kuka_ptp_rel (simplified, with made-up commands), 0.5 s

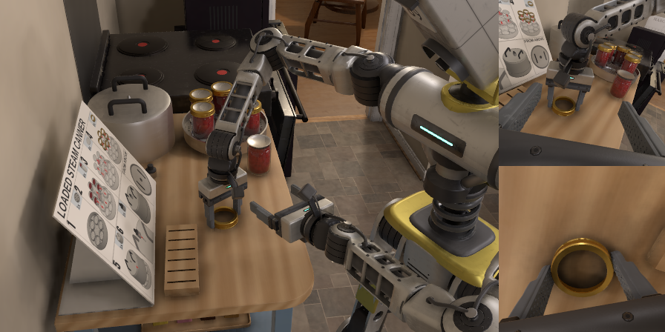R joints 69 81 -99 113 -105 65 -60, 334 -378 14, 0 0 -100, 100 9 0, 70. L joints 72 15 -104 108 -34 -7 -77, 310 -202 178, 0 -98 -18, -100 0 0, 94. Torso joints 482. Base. Camera 840 490 891, -45 -67 -59, -83 55 1

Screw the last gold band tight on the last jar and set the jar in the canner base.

R: PTP_REL {A1 2.74, A2 2.69, A3 2.81, A4 3.26, A5 2.42, A6 4.82, A7 -1.68}
R: GRIP(57.5)
